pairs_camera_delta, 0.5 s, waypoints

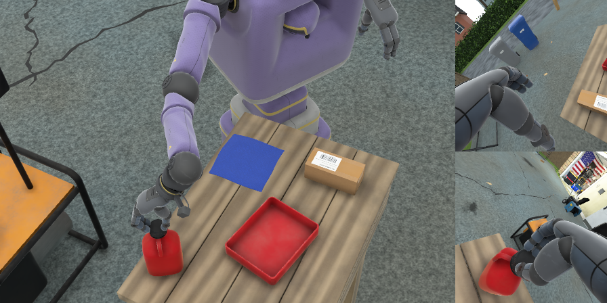R -170 171 1369, 9 67 74, -100 6 7, 26, tips 22 19 105, 26 60 106, 7 60 106. L 359 -266 1423, 6 65 75, -53 -62 58, 83, tips 17 11 104, 26 -92 107, 7 -92 107. Camera 2112, -6 -65 -75

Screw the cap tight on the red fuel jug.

R: position x=+1 y=+2 z=+3 rotation rx=+2.0 ry=-1.3 rz=+1.1 grip=-15 thumb thumb_x=+0 thumb_y=-1 thumb_z=+0 index index_x=+0 index_y=+1 index_z=+0 middle middle_x=+0 middle_y=+1 middle_z=+0 | L: position x=-1 y=+2 z=-1 rotation rx=+0.0 ry=+0.0 rz=+0.0
